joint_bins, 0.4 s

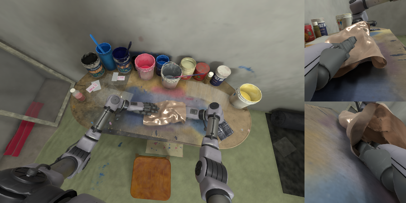R joints 35 -5 48 55 -90 -98, 525 -39 457, -5 38 -93, -13 92 38, 30, tips 55 104 74, 30 143 97, 5 154 102, -20 145 97, -44 122 86. L joints 1 18 97 77 -79 -41, 411 171 491, -20 -54 -82, -65 70 -30, 28, tips 56 -104 74, 30 -141 100, 5 -153 102, -20 -144 97, -44 -123 84. Torso joints 157. Base. Camera 216 26 1248, 39 18 -91, 42 -91 0

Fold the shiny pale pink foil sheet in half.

128 128 128 128 128 128 40 128 128 128 127 128 129 128 128 128 128 128 128 128 128 128 121 127 136 127 129 130 76 128 128 128 128 128 128 128 128 128 128 128 128 128 128 128 128 128 128 128
